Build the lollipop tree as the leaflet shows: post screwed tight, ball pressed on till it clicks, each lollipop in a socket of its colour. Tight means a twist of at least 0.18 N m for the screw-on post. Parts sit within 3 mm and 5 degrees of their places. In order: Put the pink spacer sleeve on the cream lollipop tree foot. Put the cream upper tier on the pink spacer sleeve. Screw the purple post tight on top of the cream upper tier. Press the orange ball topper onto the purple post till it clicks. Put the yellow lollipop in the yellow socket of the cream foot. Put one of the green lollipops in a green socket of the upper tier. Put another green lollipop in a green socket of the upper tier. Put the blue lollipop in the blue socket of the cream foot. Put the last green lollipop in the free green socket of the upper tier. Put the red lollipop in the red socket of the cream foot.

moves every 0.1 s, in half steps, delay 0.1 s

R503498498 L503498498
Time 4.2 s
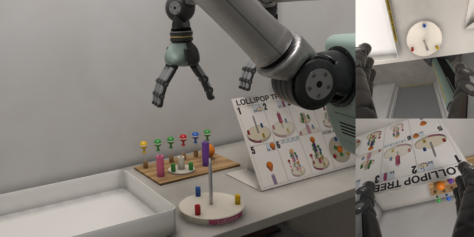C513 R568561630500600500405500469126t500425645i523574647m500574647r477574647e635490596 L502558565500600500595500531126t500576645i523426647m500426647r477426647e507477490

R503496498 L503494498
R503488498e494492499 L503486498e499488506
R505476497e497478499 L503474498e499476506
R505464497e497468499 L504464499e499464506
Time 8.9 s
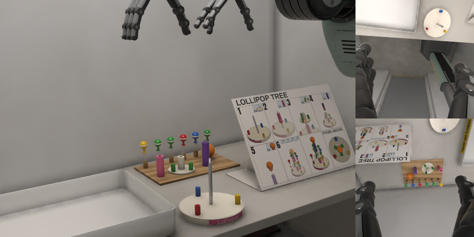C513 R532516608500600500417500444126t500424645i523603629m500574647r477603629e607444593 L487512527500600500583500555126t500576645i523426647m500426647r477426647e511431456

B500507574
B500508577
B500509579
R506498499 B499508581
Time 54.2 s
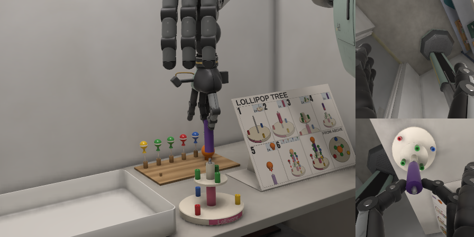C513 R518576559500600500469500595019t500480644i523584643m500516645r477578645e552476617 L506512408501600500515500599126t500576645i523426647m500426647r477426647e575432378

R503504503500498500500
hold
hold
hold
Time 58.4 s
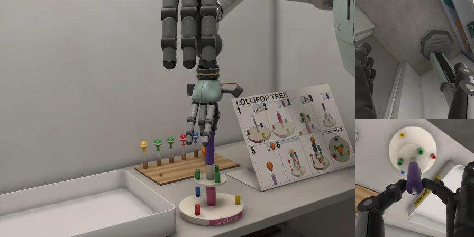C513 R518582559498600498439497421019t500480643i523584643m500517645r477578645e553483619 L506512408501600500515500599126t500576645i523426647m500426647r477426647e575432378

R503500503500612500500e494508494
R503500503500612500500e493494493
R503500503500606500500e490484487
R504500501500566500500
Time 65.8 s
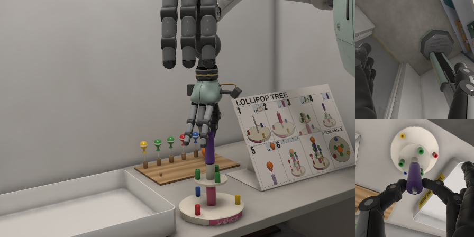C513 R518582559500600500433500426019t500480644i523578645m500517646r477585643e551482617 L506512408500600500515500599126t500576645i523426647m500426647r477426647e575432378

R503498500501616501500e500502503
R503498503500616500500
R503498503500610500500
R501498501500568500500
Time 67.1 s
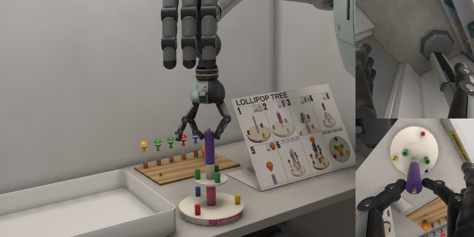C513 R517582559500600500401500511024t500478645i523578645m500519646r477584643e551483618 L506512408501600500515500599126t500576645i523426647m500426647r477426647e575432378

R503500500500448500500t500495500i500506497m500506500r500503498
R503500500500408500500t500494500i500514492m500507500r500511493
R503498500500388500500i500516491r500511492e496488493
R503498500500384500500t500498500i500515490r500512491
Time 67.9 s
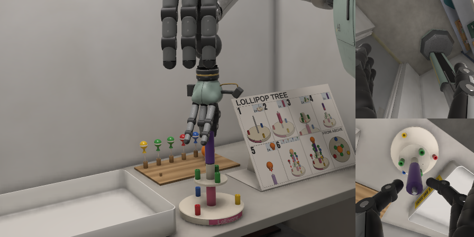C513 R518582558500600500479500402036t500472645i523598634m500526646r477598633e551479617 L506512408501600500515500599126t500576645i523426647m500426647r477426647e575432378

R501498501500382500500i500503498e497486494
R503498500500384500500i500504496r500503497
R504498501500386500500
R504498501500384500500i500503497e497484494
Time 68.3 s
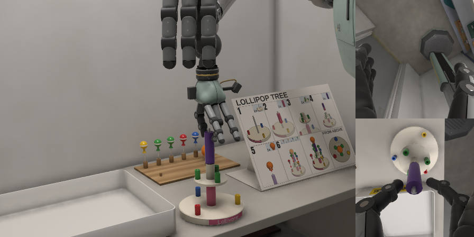C513 R518582559500600500563500422036t500472645i523601631m500526646r477602630e551476616 L506512408501600500515500599126t500576645i523426647m500426647r477426647e575432378

R504500501500384500500
R503500500499384501500
R503500503499384501500e499484490
R501498501500382500500
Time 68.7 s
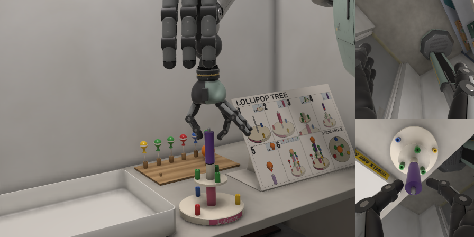C513 R518582559500600499600500500036t500472645i523602629m500526646r477602629e550473614 L506512408501600500515500599126t500576645i523426647m500426647r477426647e575432378

R501498501500382500500e497496494
R501498501500384500500e499510501
R503498503500386500500
R501498501500384500500
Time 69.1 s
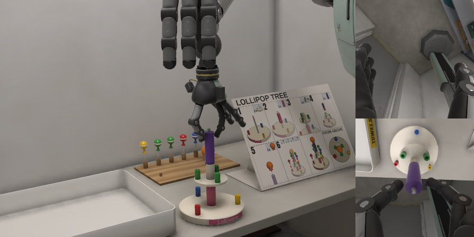C513 R518582560501600500563500578036t500472645i523602629m500526646r477602629e550472614 L506512408500600500515500599126t500576645i523426647m500426647r477426647e575432378

R501498501499384501500
R501498501499384501500e500506500
R503500500500386500500
R503500500500384500500
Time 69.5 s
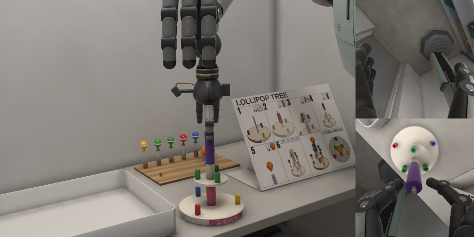C513 R518582559501600500481500598036t500472645i523602629m500526646r477602629e550472614 L506512408500600500515500599126t500576645i523426647m500426647r477426647e575432378

R500498500500382500500
R501498501500392500500
R503498500500432500500
R503500500
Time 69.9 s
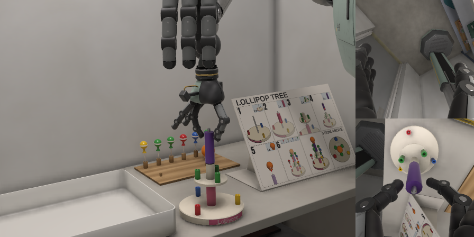C513 R517582559501600501420500560036t500472645i523602629m500526646r477602629e550470613 L506512408501600500515500599126t500576645i523426647m500426647r477426647e575432378

hold
hold
Rt500501500m500499500
Rt500505500m500496500
R503498500500502500500t500508500m500492500
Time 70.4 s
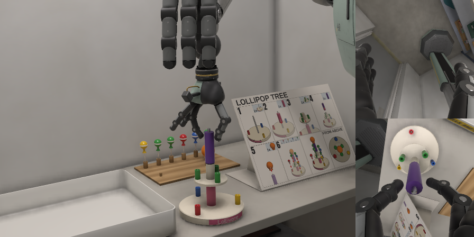C513 R517582559501600501419500559034t500473645i523602629m500525646r477602629e550470613 L506512408501600500515500599126t500576645i523426647m500426647r477426647e575432378

R503498500500504500500t500504500m500491500
Rt500504500m500496500
R501498501499510501500t500504500e500496497
R503498503499550501500t500501500m500499500
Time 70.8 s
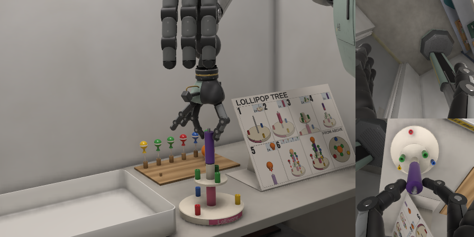C513 R517582559501600500422500563024t500478645i523602629m500519646r477602629e550470613 L506512408501600500515500599126t500576645i523426647m500426647r477426647e575432378

R503498503500592500500t500510497i500497502m500483494r500497502
R503500503500614500500t500521491i500495504m500468484r500495505
R501500501500616500500t500528486i500494505m500460476r500494505e500516506
R503498500500616500500t500526487i500494505m500464479r500494505
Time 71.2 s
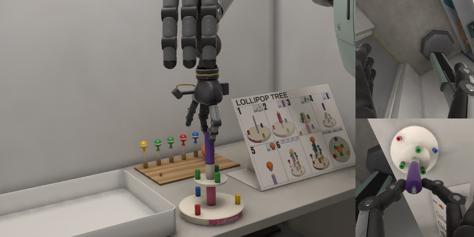C513 R518582560501600500489500599019t500479644i523598633m500516646r477599632e551473615 L506512408501600500515500599126t500576645i523426647m500426647r477426647e575432378

R501498501500616500500t500526488i500494505m500465480r500492506
R501498501500616500500t500524489i500493505m500466481r500495503e500512503
R501498501500616500500i500493504r500498501
R501498501500616500500i500493504m500466482
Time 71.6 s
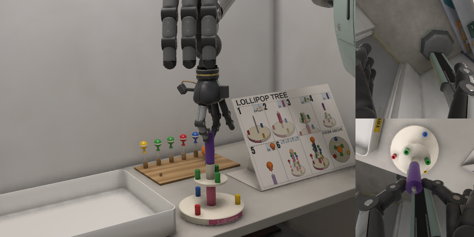C513 R518582559500600499570500571019t500480644i523590639m500516646r477586642e551476616 L506512408500600500515500599126t500576645i523426647m500426647r477426647e575432378

R501498501500616500500i500493504r500503498e500512503
R501498501500616500500i500493504m500467482
R501498501500616500500t500523490i500493504
R501498501500616500500i500494503m500467483e500514503
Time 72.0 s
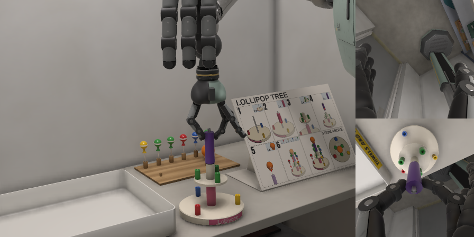C513 R518582559500600499600500491019t500480644i523582643m500517646r477586642e551479617 L506512408501600500515500599126t500576645i523426647m500426647r477426647e575432378

R503498503501616499500
R503498503500614500500r500503498e499508499
R504498501500614500500
R504498501500616500500t500522490m500468483
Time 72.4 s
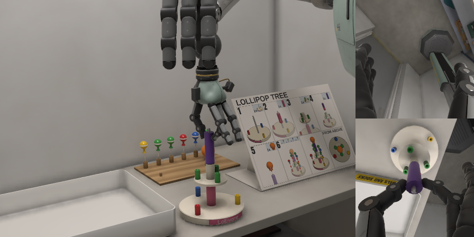C513 R518582559500600499556500417019t500480644i523578645m500517646r477586642e552482618 L506512408501600500515500599126t500576645i523426647m500426647r477426647e575432378

R504498501500616500500e499510499
R504498501500616500500e496488493
R504498501500616500500
R504498501500616500500e499502499
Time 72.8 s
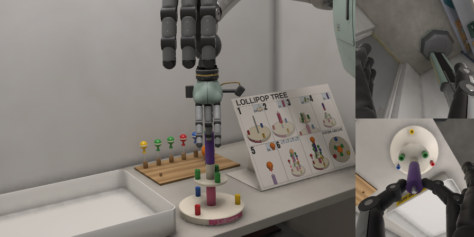C513 R518582559499600500471500404019t500480644i523578645m500517646r477586642e551482618 L506512408500600500515500599126t500576645i523426647m500426647r477426647e575431378

R504498501500616500500
R503498500500616500500e496498496
R503498500500616500500e493488490
R503498500500616500500
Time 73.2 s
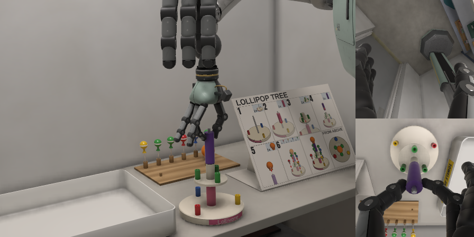C513 R517582559500600501408500461019t500480644i523578645m500517646r477587642e551481617 L506512408500600500515500599126t500576645i523426647m500426647r477426647e575431378

R503498500500608500500e500506503
R503498500500566500500
R503498500500524500500
hold
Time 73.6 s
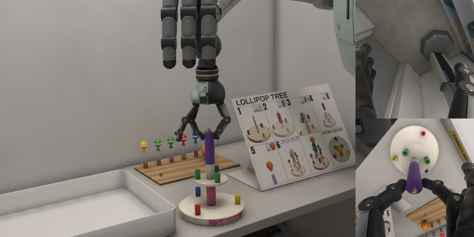C513 R517582559500600501401500513019t500480644i523578645m500517646r477587642e551482618 L506512408501600500515500599126t500576645i523426647m500426647r477426647e575431378

hold
Rt500511496m500483493r500501499
R503498500500498500500t500499500m500499500r500501500
Rm500501500
R503500500500498500500r500501499
R503500500500496500500t500500499
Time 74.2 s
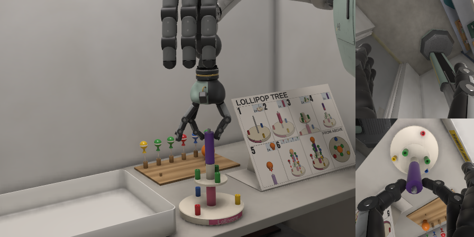C513 R517582559500600501401500512023t500478645i523578645m500519646r477586642e551482618 L506512408501600500515500599126t500576645i523426647m500426647r477426647e575431377

R503500500500488500500t500499500i500502499m500501500r500502499
R503498500500450500500t500495500i500503499m500505500
R501498499500408500500t500493500i500513493m500507500r500508494e496488493
R501500499500388500500i500514492r500510492
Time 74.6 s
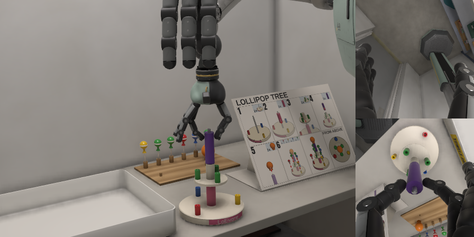C513 R518582559500600501401500484028t500476644i523581644m500522646r477589640e551481617 L506512408501600500515500599126t500576645i523426647m500426647r477426647e575432378

R503498500500384500500t500498500i500513491m500503500
R504498501500382500500i500512491e499486496
R503498500500384500500i500509493r500505496
R503498500500384500500i500506495r500505496e497484494
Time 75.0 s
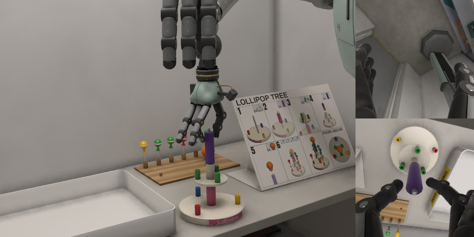C513 R518582558499600500450500414036t500472644i523597633m500526646r477593637e551479616 L506512408501600500515500599126t500576645i523426647m500426647r477426647e575432378

R504500501500384500500i500503497r500505496
R503500503500384500500i500502498
R501498501500384500500e496482490
R503498500500384500500r500504497
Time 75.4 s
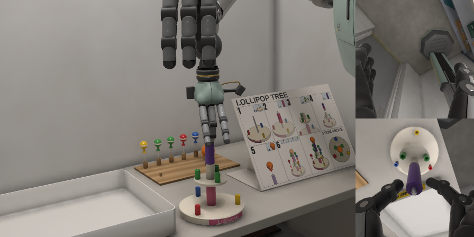C513 R518582559500600500535500406036t500472644i523602629m500526646r477596635e551475615 L506512408500600500515500599126t500576645i523426647m500426647r477426647e575432378

R503498500500384500500
R503498500500384500500r500504497e497488494
R503498503500384500500r500504496
R503500503500384500500r500504496
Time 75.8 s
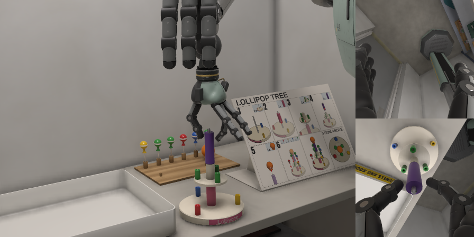C513 R518582559500600500595500468036t500472644i523602629m500526646r477599633e550472614 L506512408501600500515500599126t500576645i523426647m500426647r477426647e575432378

R501498501499384501500e500502500
R501498501499384501500
R503500503500384500500
R501500501500384500500
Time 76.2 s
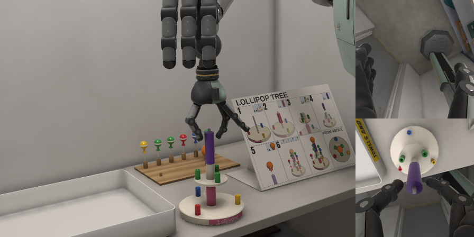C513 R518582559500600499585500553036t500472644i523602629m500526646r477599633e550472614 L506512408500600500515500599126t500576645i523426647m500426647r477426647e575432378

R501498501500384500500e499508501
R503498500500384500500
R501498501499384501500
R501498501499384501500e500502500
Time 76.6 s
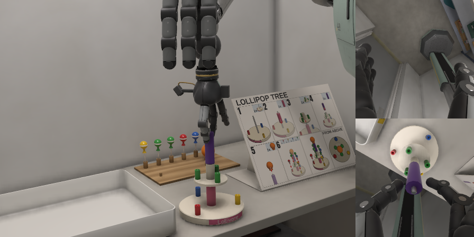C513 R518582559501600500512500599036t500472644i523602629m500526646r477599633e550472614 L506512408501600500515500599126t500576645i523426647m500426647r477426647e575432378

R503498500500386500500
R503500500500384500500
R500498500500392500500
R503498500500432500500
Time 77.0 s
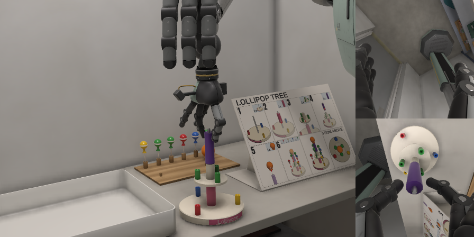C513 R518582559501600500432500573036t500472644i523602629m500526646r477599633e550471613 L506512408500600500515500599126t500576645i523426647m500426647r477426647e575432378

R503498500500476500500
hold
hold
R501500501499502501500m500499500
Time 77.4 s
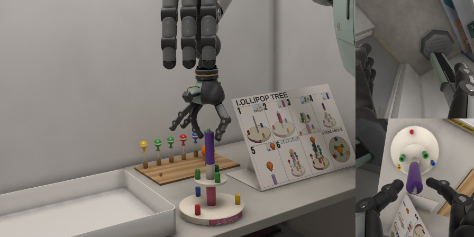C513 R517582559501600501418500558036t500472644i523602629m500526646r477599633e550470613 L506512408501600500515500599126t500576645i523426647m500426647r477426647e575432378

Rt500504500m500495500
R503500500500504500500t500508500m500492500
Rt500509500m500495500
Rt500504500m500495500
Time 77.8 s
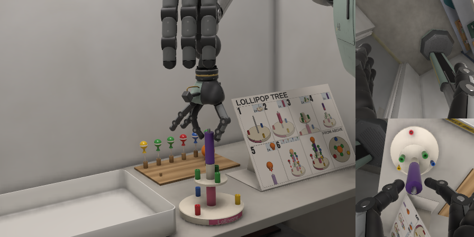C513 R517582559501600500419500559026t500477644i523602629m500521646r477599633e550471613 L506512408501600500515500599126t500576645i523426647m500426647r477426647e575432378

R503498503500510500500t500499500m500499500
R503498503500552500500t500509497i500499502m500483494r500502498
R503500503500594500500t500521491i500497503m500469484r500499500
R503500503500612500500t500528486i500494505m500461476r500496503
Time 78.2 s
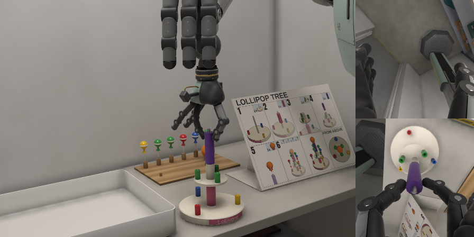C513 R517582559501600500438500579021t500479644i523602629m500517646r477598633e550473614 L506512408501600500515500599126t500576645i523426647m500426647r477426647e575432378

R504498501501616501500t500526487i500494505m500463478r500496503e501514507
R503498500501618501500t500527487i500494505m500462478r500497502
R503498500500616500500i500494505r500498501
R501498501500616500500i500493505e500510503
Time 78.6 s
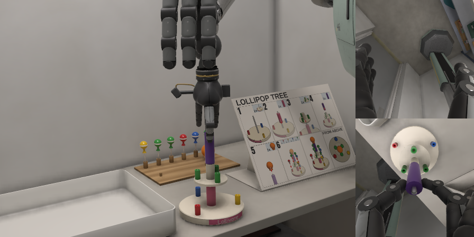C513 R518583559501600500522500598019t500480644i523595635m500517645r477589640e551477616 L506512408501600500515500599126t500576645i523426647m500426647r477426647e575432378

R501498501500616500500i500493504r500501499
R503498500500616500500i500494504
R501498501500616500500i500494504e500514503
R501498501500616500500i500494504m500462477
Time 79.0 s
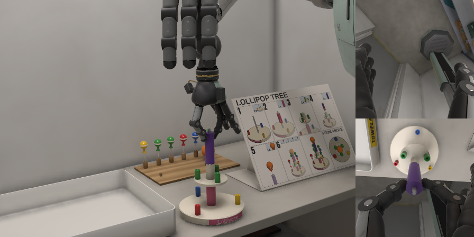C513 R518583559501600500589500545019t500480644i523588641m500517645r477584643e551479617 L506512408500600500515500599126t500576645i523426647m500426647r477426647e575432378

R501498501500618500500i500497501
R501498501500618500500e501510504
R501498501501616501500
R503498500501614501500i500497501
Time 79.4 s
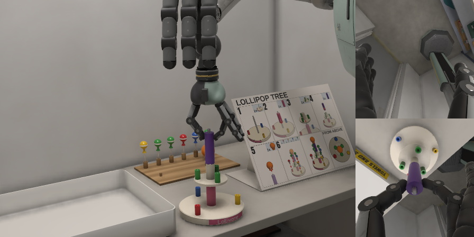C513 R518583559500600499591500459019t500481644i523583643m500517646r477584643e551482618 L506512408500600500515500599126t500576645i523426647m500426647r477426647e575431378

R501498501500616500500i500495502e501510504
R501498501500618500500e499490499
R501498501500618500500e497486494
R501498501500616500500
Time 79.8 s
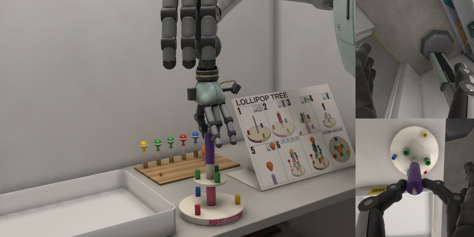C513 R518583559500600500526500403019t500481644i523579644m500517646r477584643e551482617 L506512408501600500515500599126t500576645i523426647m500426647r477426647e575432378

R501498501500616500500
R501498501500618500500e497504497
R501498501501618501500e494482492
R501498501501618501500
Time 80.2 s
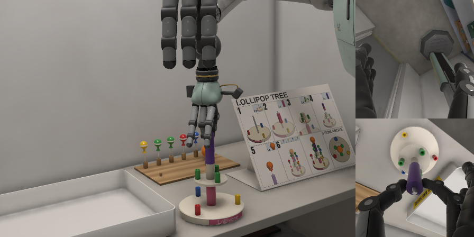C513 R518583559500600500441500419019t500481644i523579644m500517646r477584643e551482617 L506512408500600500515500599126t500576645i523426647m500426647r477426647e575432378

R501498501500616500500e499504499
R501498501500616500500
R501498501500608500500
R501498501500566500500
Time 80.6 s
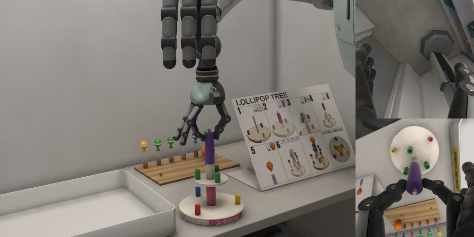C513 R517583559500600501400500494019t500481644i523579644m500517645r477584643e551484618 L506512408500600500515500599126t500576645i523426647m500426647r477426647e575432378

R501498501500522500500
hold
hold
Rt500520492m500470485r500504498
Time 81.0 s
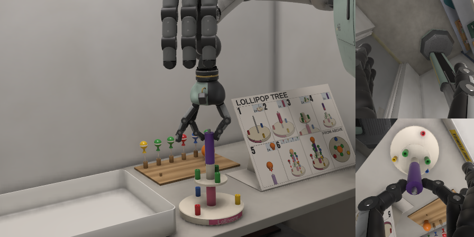C513 R517583559500600501401500513019t500481644i523579644m500517645r477584643e551485618 L506512408500600500515500599126t500576645i523426647m500426647r477426647e575432378

Rt500507498m500489497r500501499
R501498501500498500500t500499500m500500501r500499500
R501498501500496500500m500501500
Rt500500499r500500501
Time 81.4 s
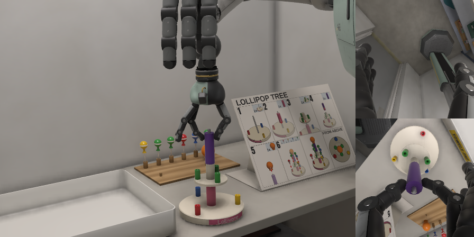C513 R517583559500600501401500512023t500478644i523579644m500518647r477584643e551484618 L506512408500600500515500599126t500576645i523426647m500426647r477426647e575432378

R503500500500490500500t500500499m500501499r500502499
R503500500500450500500t500498500i500504498m500504500r500504498e497490497
R503498500500406500500t500495500i500511495m500507500r500508495
R503498500500386500500t500494500i500517491r500511492
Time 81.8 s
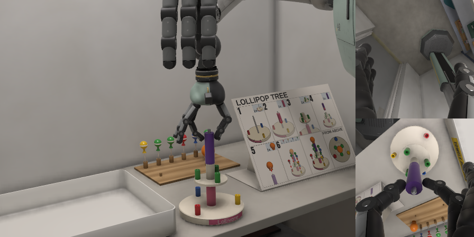C513 R517583559500600501403500475029t500476644i523583643m500522646r477588640e551483617 L506512408501600500515500599126t500576645i523426647m500426647r477426647e575432378

R506500500500384500500t500495501i500515490r500512491e497488494
R503498500500382500500t500498501i500510493
R503498500500384500500t500500501i500508494r500506495e497486494
R504500501500384500500r500504497
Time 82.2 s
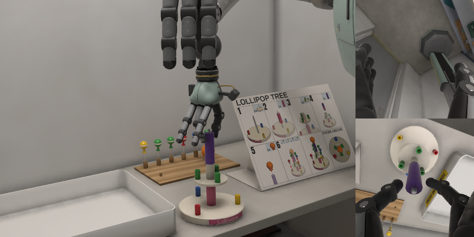C513 R518583559500600501459500409036t500472645i523599632m500526646r477600632e551480617 L506512408501600500515500599126t500576645i523426647m500426647r477426647e575432378

R503498500500384500500i500503497e497486494
R503498500500384500500
R503498500500384500500i500503497
R503498503500384500500e497484492
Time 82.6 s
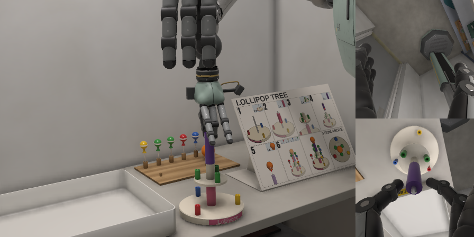C513 R518583559499600500544500410036t500472645i523599632m500526646r477602630e551478616 L506512408500600500515500599126t500576645i523426647m500426647r477426647e575432378

R503498503500382500500
R503500500500384500500
R504500501500386500500e497488494
R503498503500384500500
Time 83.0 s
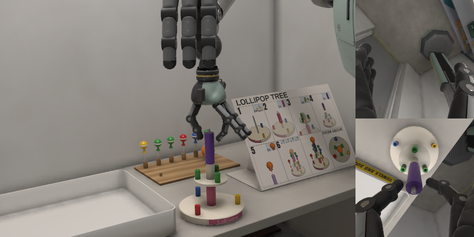C513 R518583559500600500597500477036t500472645i523600632m500526646r477602629e550474615 L506512408500600500515500599126t500576645i523426647m500426647r477426647e575432378

R501498501500384500500e497482492
R501500501500384500500i500504496
R503498500500382500500e500506503
R501498501500386500500
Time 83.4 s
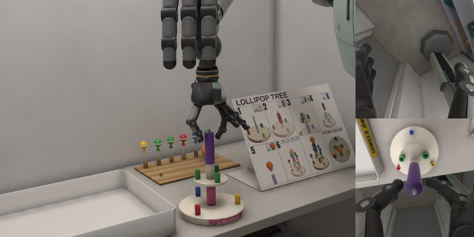C513 R518583559500600500579500562036t500472645i523600632m500526646r477602629e550473614 L506512408501600500515500599126t500576645i523426647m500426647r477426647e575432378

R501500501500384500500
R501498501499384501500e500500500
R501498501500382500500
R501498501500386500500
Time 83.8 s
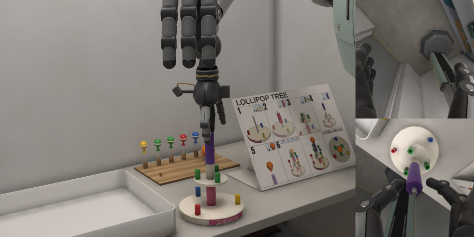C513 R518583560501600500502500600036t500472645i523600632m500526646r477602629e550472614 L506512408500600500515500599126t500576645i523426647m500426647r477426647e575432378

R501498501500384500500
R503498500500384500500
R501498499500390500500
R501500501500434500500
